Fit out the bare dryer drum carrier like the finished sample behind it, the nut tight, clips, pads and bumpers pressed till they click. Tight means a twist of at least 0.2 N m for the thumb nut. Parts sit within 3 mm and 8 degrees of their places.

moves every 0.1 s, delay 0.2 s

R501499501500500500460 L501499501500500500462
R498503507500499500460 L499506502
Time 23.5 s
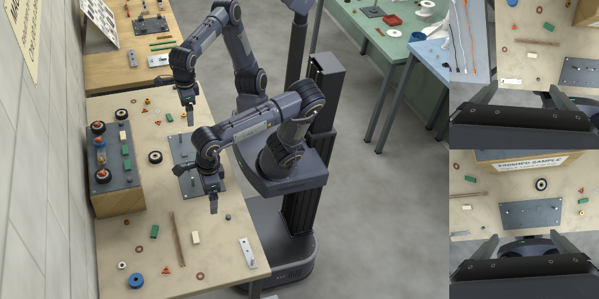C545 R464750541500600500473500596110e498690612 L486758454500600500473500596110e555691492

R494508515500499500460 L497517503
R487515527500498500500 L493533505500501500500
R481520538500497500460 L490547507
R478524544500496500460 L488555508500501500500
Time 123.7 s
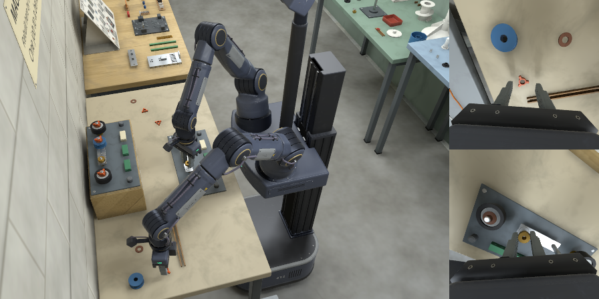C545 R461813538500600500423500564024e485700590 L450817429500600500500500600048e504720472

R500510501
R500506501
R500502501
R500500501
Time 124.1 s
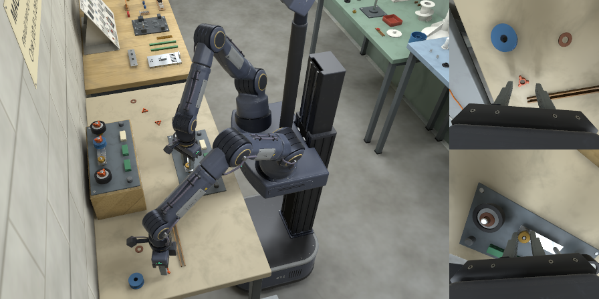C545 R461817538500600500423500564024e484702588 L450817429500600500500500600048e504720472

hold
hold
R500500501500520500500e508499492
R500500501500540500500
R500500501500551500500
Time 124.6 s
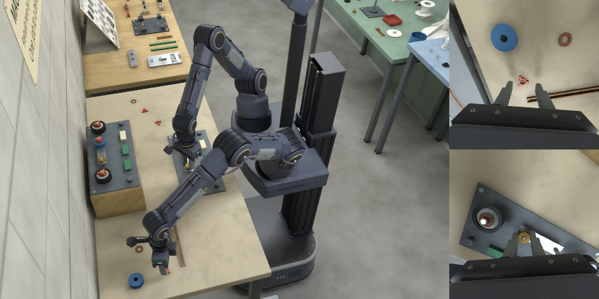C545 R461817538500600500429500571024e485701588 L450817429500600500500500600048e504720472

R500500501500551501500
R500500501500552501500
R500500501500552500500
R500500501500551500500
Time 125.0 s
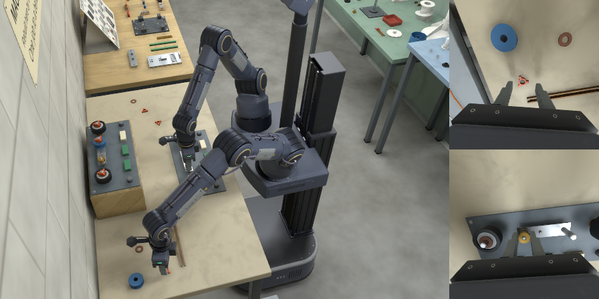C545 R461817538500600500494500600024e492700582 L450817429500600500500500600048e504720472

R500500501500552500500
R500500501500552501500
R500500501500551501500
R500500500500551501500
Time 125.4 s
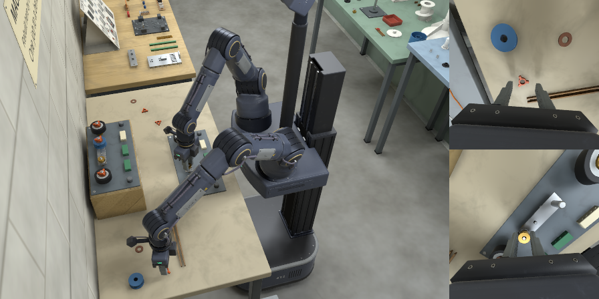C545 R461817539500600500562500579024e499701577 L450817429500600500500500600048e504721472

R500500500499549501500
R500500500499532501500
hold
R500500500500502500500
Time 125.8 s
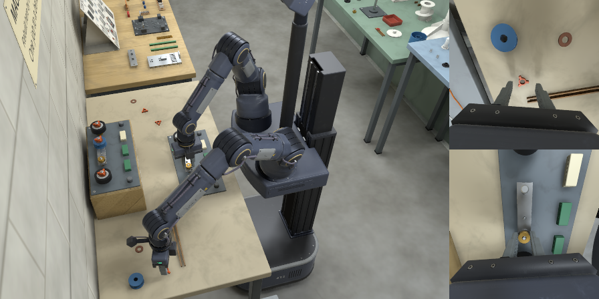C545 R461817539500600500596500528024e505702571 L450817429500600500500500600048e504721472

hold
hold
R500500500499500501515
R500500500499500501510
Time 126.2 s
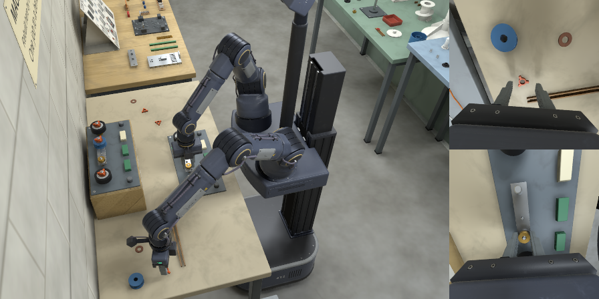C545 R461817539500600500597500526024e505702571 L450817429500600500500500600048e504721472

R500500501
R500500501500499500500
hold
R501499501
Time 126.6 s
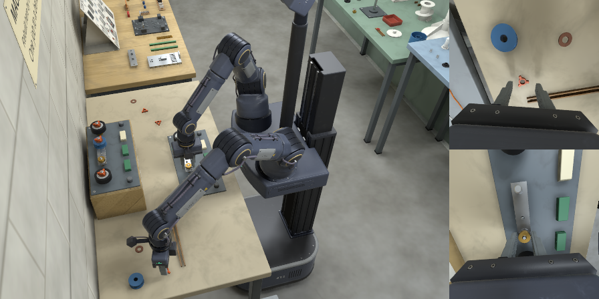C545 R461817538500600500597500526035e505702571 L450817429500600500500500600048e504721472

hold
R501500501
R501502501500497500500
R501502501500479500500
R501500501500458500500
R500499501500446500500
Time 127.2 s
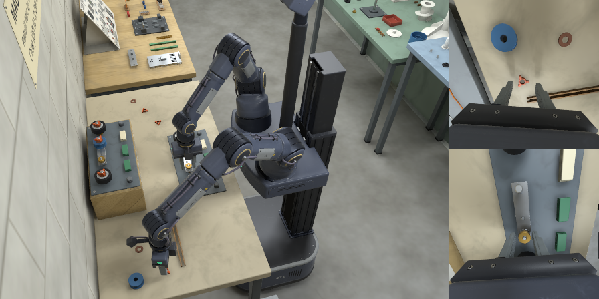C545 R461818538500600500595500530034e504702572 L450817429500600500500500600048e504720472

R501499502500445500500
R501499501500446500500
R501500501500445500500
R500500501500444500500
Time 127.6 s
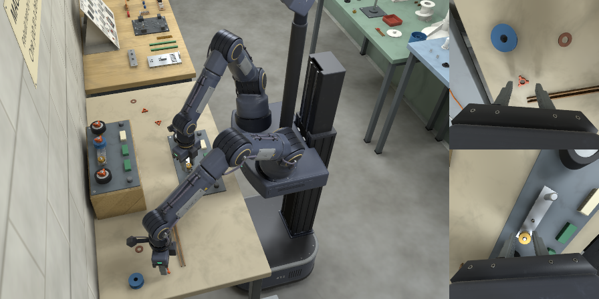C545 R461818538500600500550500586034e497701578 L450817429500600500500500600048e504720472

R500499501500444500500
R501499501500445500500
R501499501500445500500
R501500502500446500500
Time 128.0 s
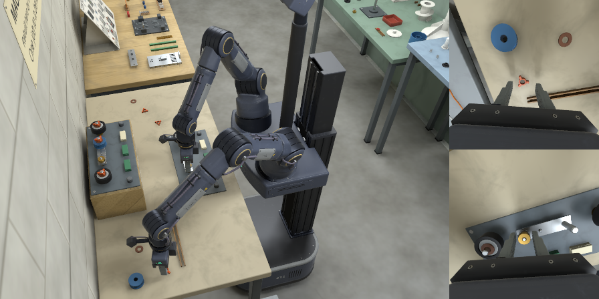C545 R461818538500600500473500596034e489701584 L450817429500600500500500600048e504720472

R501500502500445500500
R501499501500445500500
R501499501500444500500
R500499501500445500500
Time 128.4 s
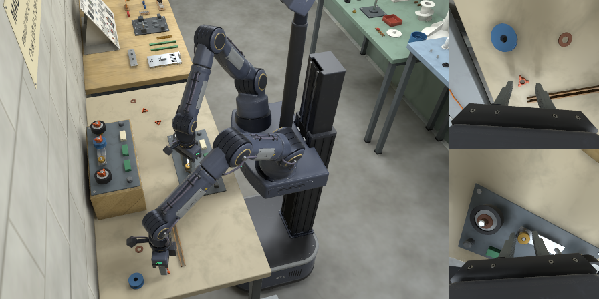C545 R461818539500600500414500550034e482703590 L450817429500600500500500600048e504720472

R500500501500446500500
R500500501500445500500
R501500501500444500500
R501499501500445500500
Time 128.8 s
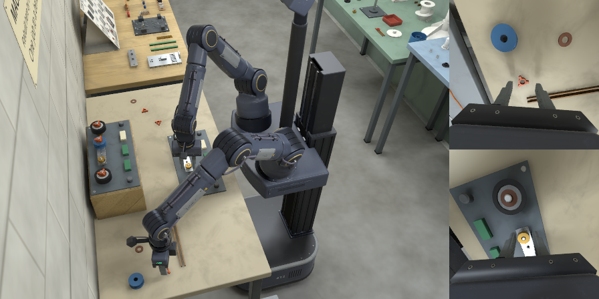C545 R461818538500600500403500474034e474705595 L450817429500600500500500600048e504720472

R501499501500445500500
R501499501500444500500
R501500501500445500500
R501500501500446500500
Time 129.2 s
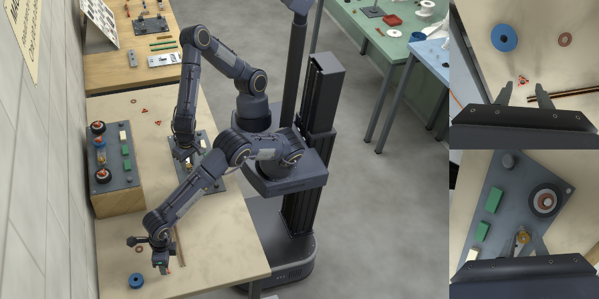C545 R461818538500600500451500413034e468709599 L450817429500600500500500600048e504720472

R500500501500444500500
R500499501500445500500
R501499501500445500500
R501500501499445500500
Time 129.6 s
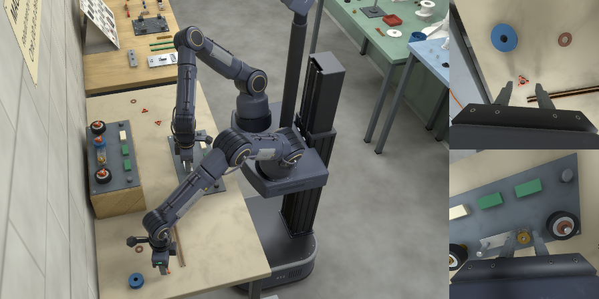C545 R461818538500600500526500403034e462714603 L450817429500600500500500600048e504720472

R501500501499448500500
R500500502500466500500
R501499501
R501499501
